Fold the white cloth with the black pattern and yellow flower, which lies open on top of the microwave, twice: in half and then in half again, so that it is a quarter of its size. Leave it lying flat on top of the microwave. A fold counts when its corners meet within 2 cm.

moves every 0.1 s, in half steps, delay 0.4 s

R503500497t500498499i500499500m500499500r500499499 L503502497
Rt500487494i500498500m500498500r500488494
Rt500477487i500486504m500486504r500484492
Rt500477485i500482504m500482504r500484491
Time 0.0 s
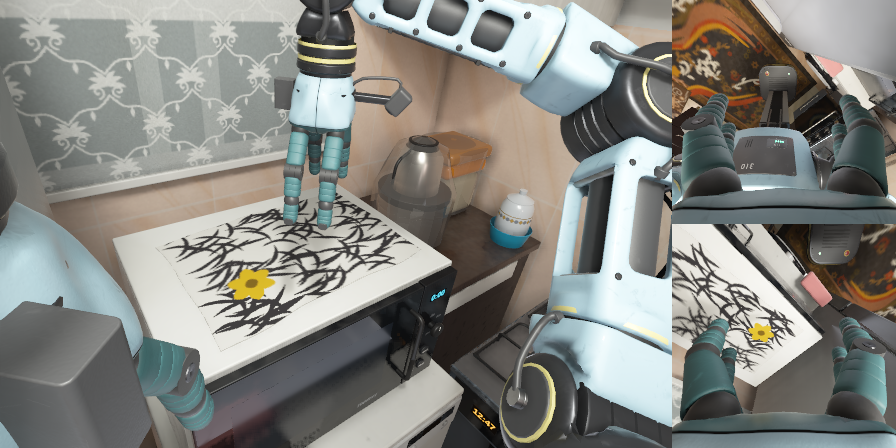C531 R497553358500600500484500401112t519434631i519566631m481566631r481434631e569521340 L478543264500600500516500599112t519566631i519434631m481434631r481566631e505510195

R503502497i500482504m500482504r500485490
Ri500482503m500482503r500487491
Ri500482501m500482501
Ri500482500m500482500r500494495
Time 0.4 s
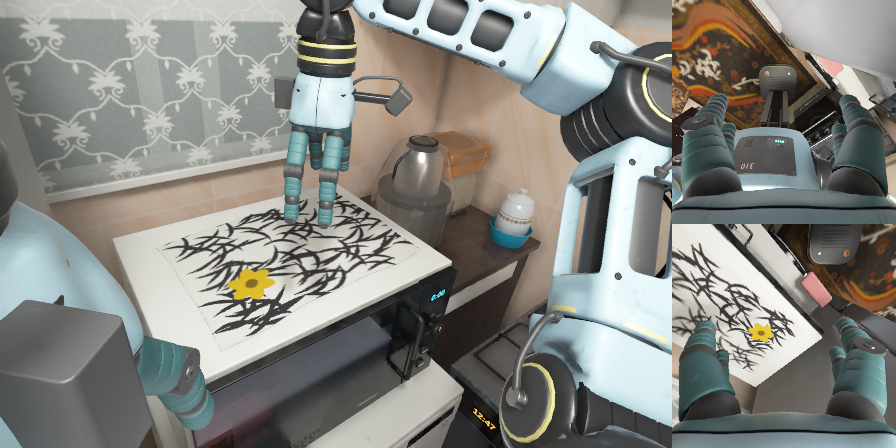C531 R497553358500600500484500401112t519418623i519560633m481560633r481424626e569521340 L478543264500600500516500599112t519566631i519434631m481434631r481566631e505510195

Ri500482499m500482499r500498498
Ri500482498m500482498
Ri500483497m500483497
Ri500487497m500487497
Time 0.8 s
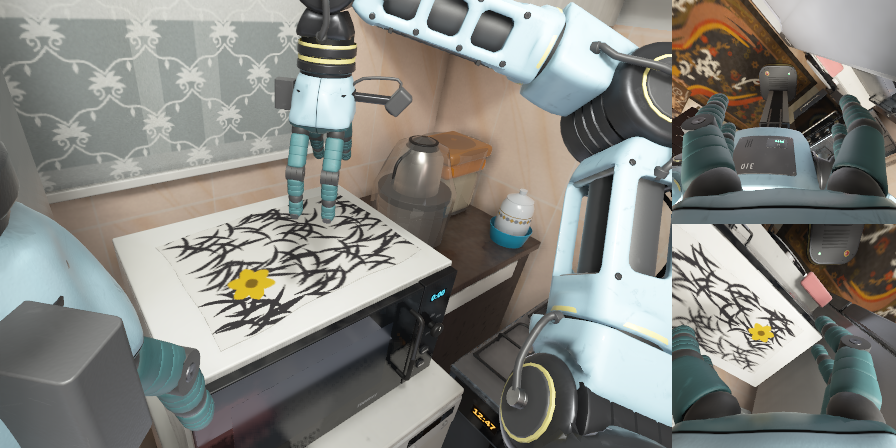C531 R498553358500600500484500401112t519408615i519539636m481539636r481409617e569521340 L478543264500600500516500599112t519566631i519434631m481434631r481566631e505510195

Ri500490497m500490497
Ri500494497m500494497
hold
Ri500498499m500498499
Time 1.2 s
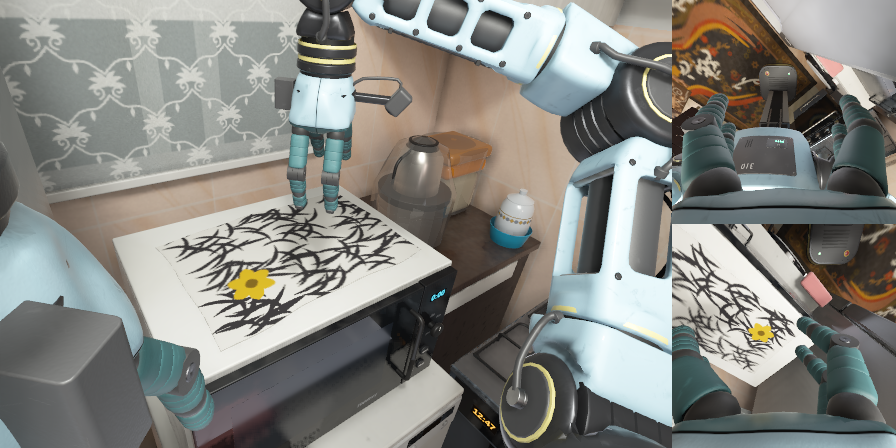C531 R497553358500600500484500401095t519408615i519519634m481519634r481408615e569521340 L478543264500600500516500599112t519566631i519434631m481434631r481566631e505510195

hold
hold
R505502495
hold
hold
R503500495
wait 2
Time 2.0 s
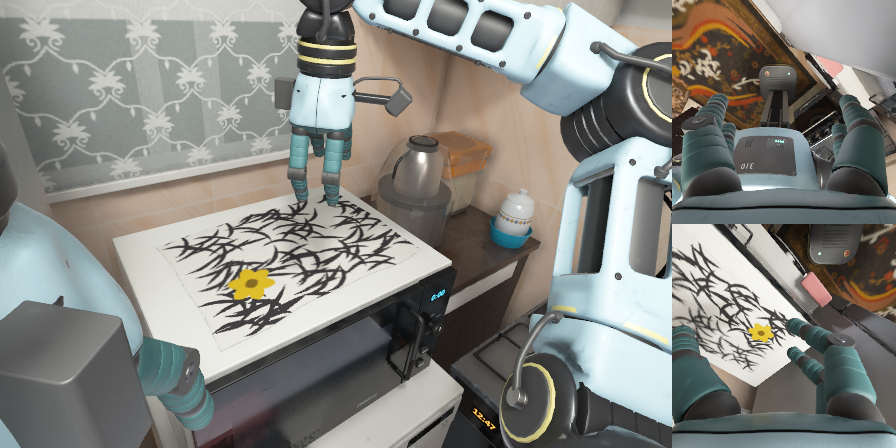C531 R498553358500600500484500401087t519408615i519511631m481511631r481408615e569521340 L478543264500600500516500599112t519566631i519434631m481434631r481566631e505510195

R512516513500472500500
R522530529500442500500
R531544546500416500500
R533552554500404500500e523550536
R533556556502398500500e521540525
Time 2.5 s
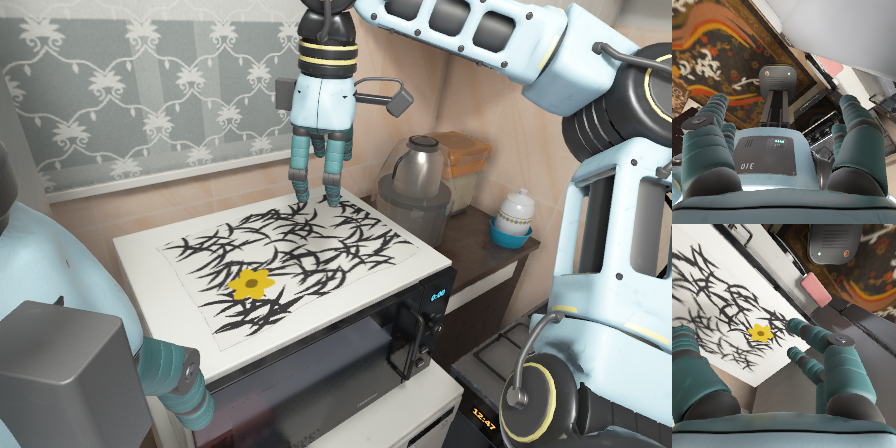C531 R498553357500600500485500401087t519408615i519511631m481511631r481408615e569521340 L478543264500600500516500599112t519566631i519434631m481434631r481566631e505510195

R531558556502396500500e519528514
R527558555502394500500e517526514
R525558554502394500500e514522511
R523560556502396500500e509530516
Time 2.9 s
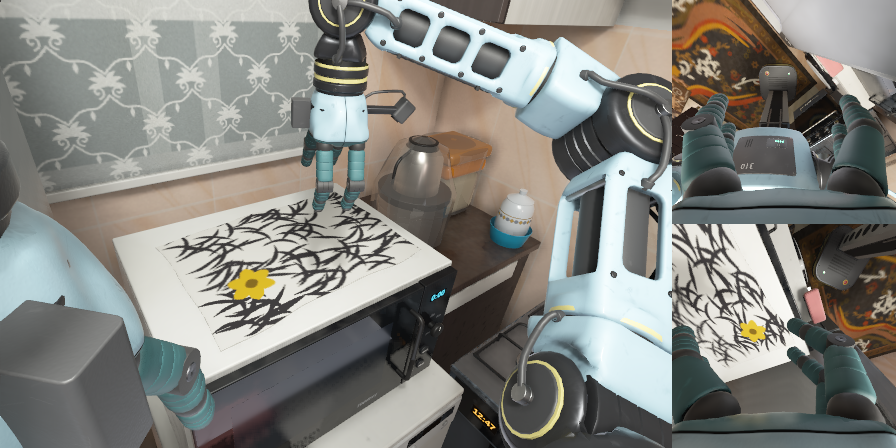C531 R503561366500600499535499406087t519408615i519511631m481511631r481408615e573530347 L478543264500600500516500599112t519566631i519434631m481434631r481566631e505510195

R522560558502396498500
R520560560502396500500
R518562559502396500500
R516562557502396500500
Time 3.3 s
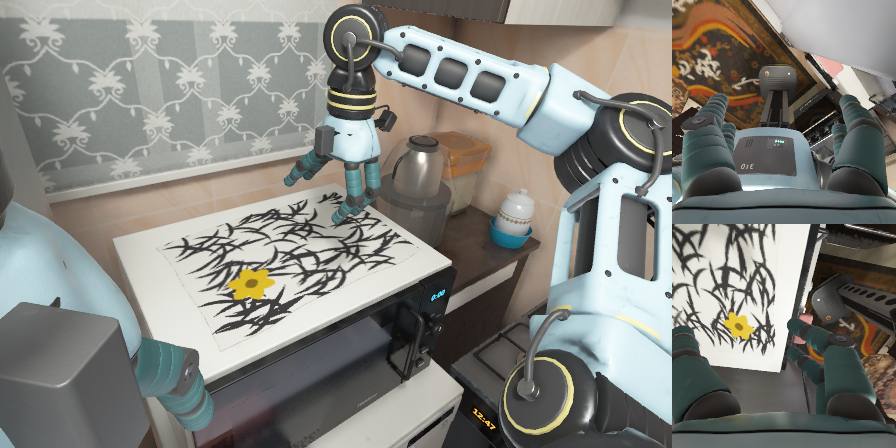C531 R506570375500600499581500441087t519408615i519511631m481511631r481408615e576534349 L478543264500600500516500599112t519566631i519434631m481434631r481566631e504510195

R514564558502398500500
R512572570504410501500
R506580585504424501500
R500590594502436500500
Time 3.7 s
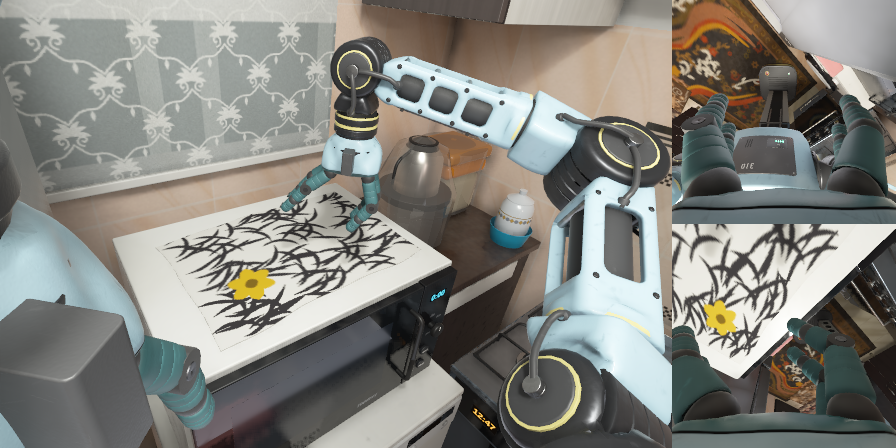C531 R509578384500600499599500487087t519408615i519511631m481511631r481408615e577540352 L478543264500600500516500599112t519566631i519434631m481434631r481566631e505511195

R497596591502446498500
R495598569502456498500
R497594542504466501500
R500578518
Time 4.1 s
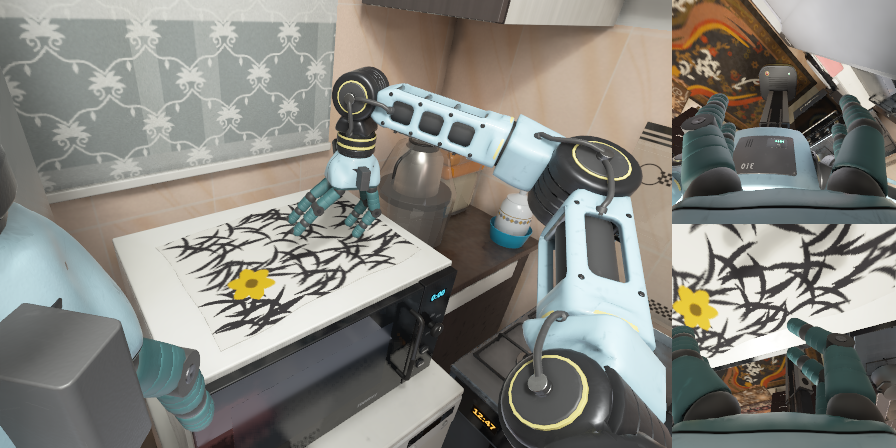C531 R510590396499600499594501535087t519408615i519511631m481511631r481408615e575547356 L478543264500600500516500599112t519566631i519434631m481434631r481566631e505511195

R503560505504490501500
R504538499
hold
hold
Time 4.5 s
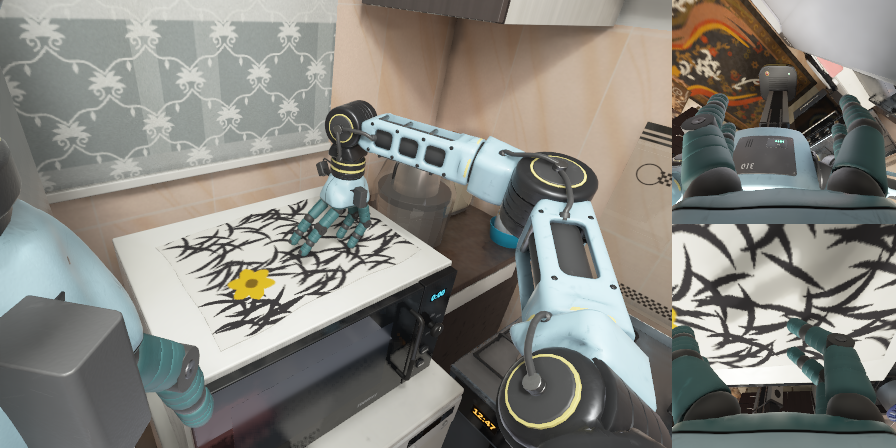C531 R509606407500600499582501557087t519408615i519511631m481511631r481408615e569554360 L478543264500600500516500599112t519566631i519434631m481434631r481566631e505510194

hold
hold
R519510496498502500500
R542510493498506500500
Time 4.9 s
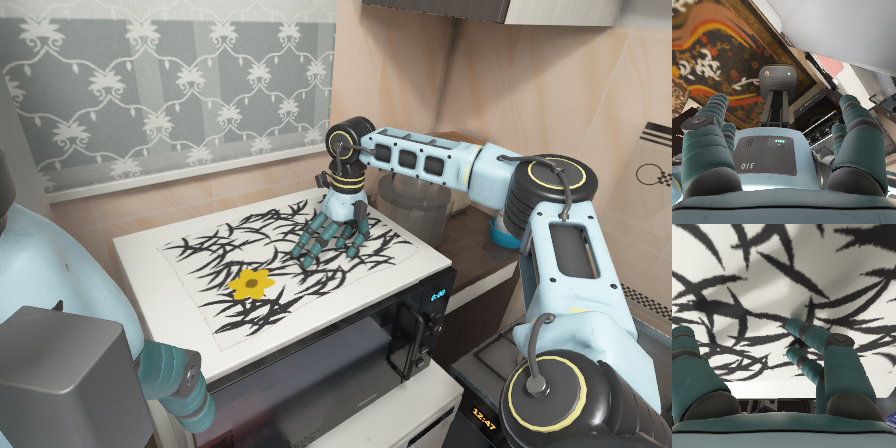C531 R509610408500600500581500559086t519408615i519510631m481510631r481408615e569554360 L478543263500600500516500599112t519566631i519434631m481434631r481566631e505510194

R563508491498508500500
R578506488500510500500
R582506489500510502500
R576506490498510502500
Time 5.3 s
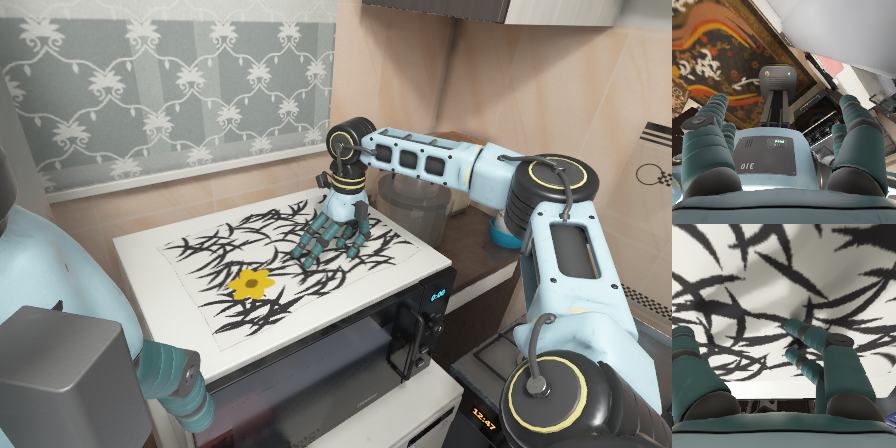C531 R511610408500600500581500558083t519408615i519507629m481507629r481408615e571553359 L478543264500600500516500599112t519566631i519434631m481434631r481566631e504511195

R555506491
R530506494498504500500
hold
hold
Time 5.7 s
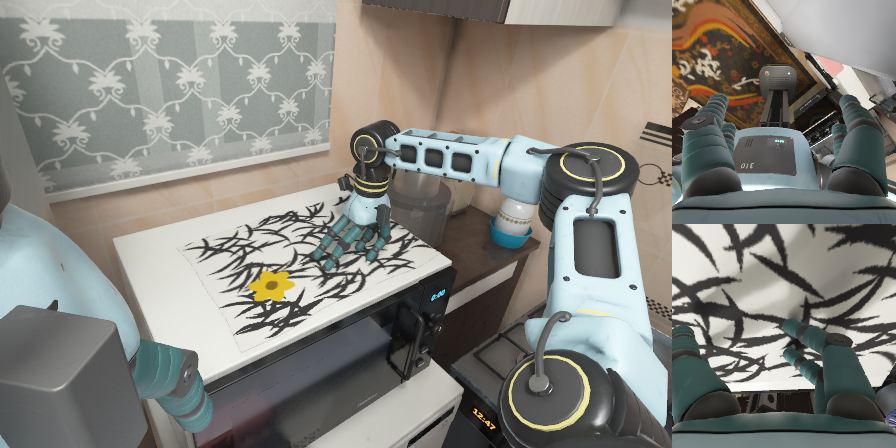C531 R523610406499600501584500554083t519408615i519507629m481506629r481408615e579547354 L478543264500600500516500599112t519566631i519434631m481434631r481566631e505511195

R505506497
hold
R505502497
R506486499
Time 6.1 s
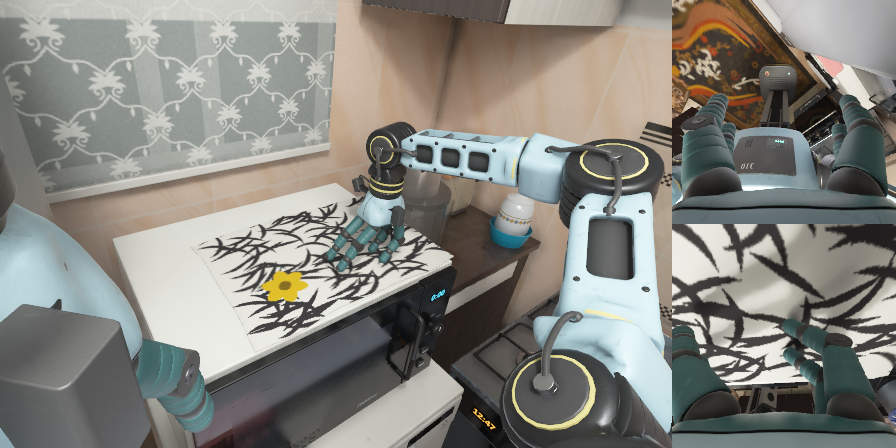C531 R526610406499600500585500553083t519408615i519507629m481507629r481408615e581546353 L478543264500600500516500599112t519566631i519434631m481434631r481566631e504511195

R509470504
R523466525501498506500
R539474547503496515500
R552486564502496519500
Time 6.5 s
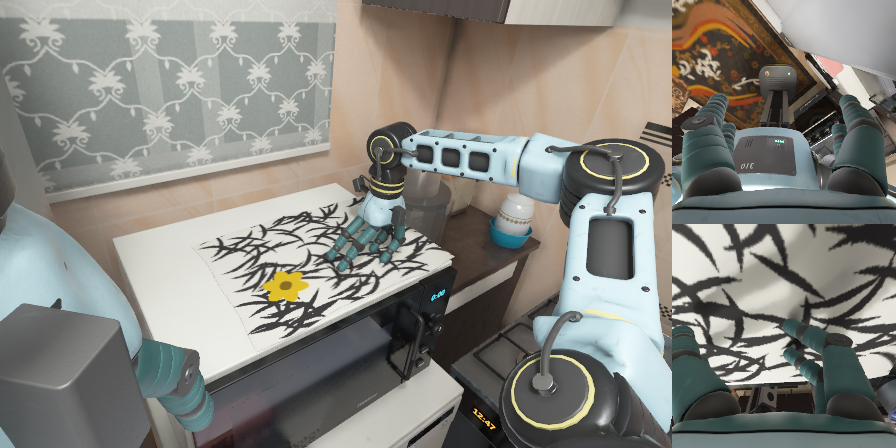C531 R526610406500600500585500553084t519408615i519508630m481508630r481408615e581546353 L478543264500600500516500599112t519566631i519434631m481434631r481566631e505511195

R559496576503496517500
R560500581503496515500
R560502584503496515500
R558500584505496513500
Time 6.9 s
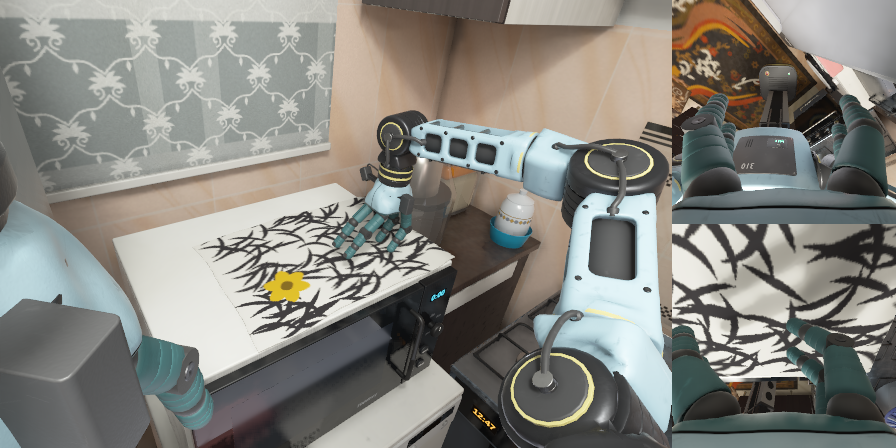C531 R530605411495600500584504554086t519408615i519510631m481510631r481408615e582546352 L478543264500600500516500599112t519566631i519434631m481434631r481566631e504511195

R558500582505496513500
R561498579505496515500
R562502575506494520500
R554530555505496524500
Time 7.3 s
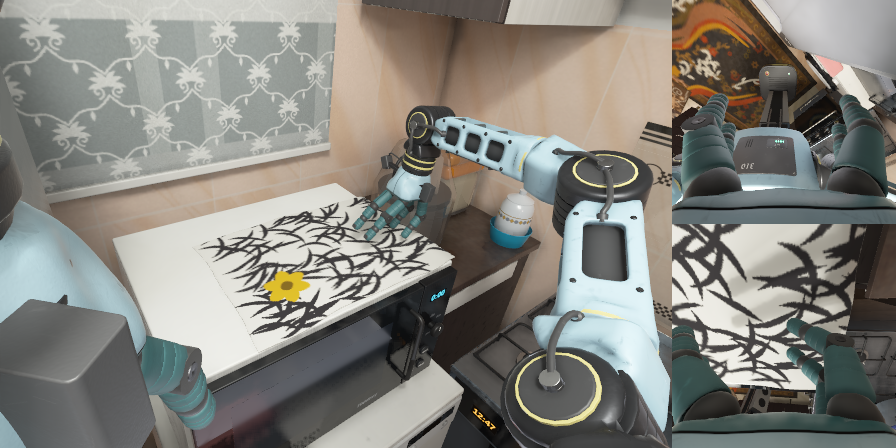C531 R540605426485599501582512556086t519408615i519510631m481510631r481408615e580551355 L478543264500600500516500599112t519566631i519434631m481434631r481566631e504511195

R542562532504498528500
R521580507498500526500
R500576492493500523500
R480554479489498514500
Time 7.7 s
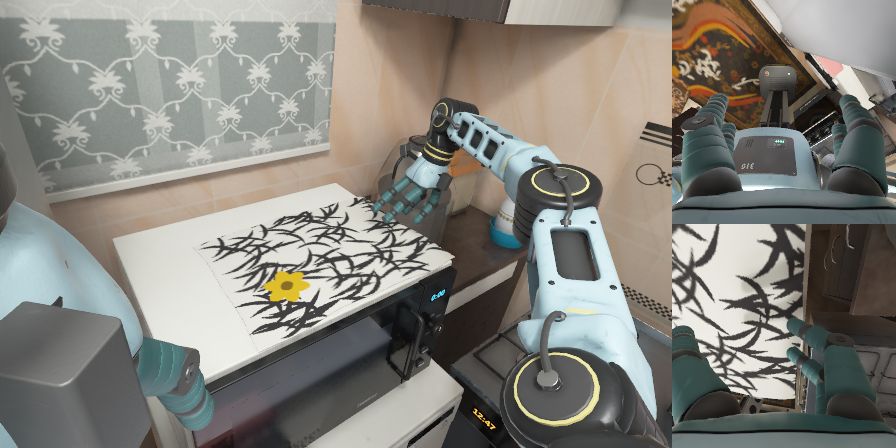C531 R547604438476597502579518559086t519408615i519510631m481511631r481408615e573557360 L478543264500600500516500599112t519566631i519434631m481434631r481566631e504510194

R467530472487498503500
R471502475489498494500
R481480482492498488500e483492503
R492470488497498487500e475490503
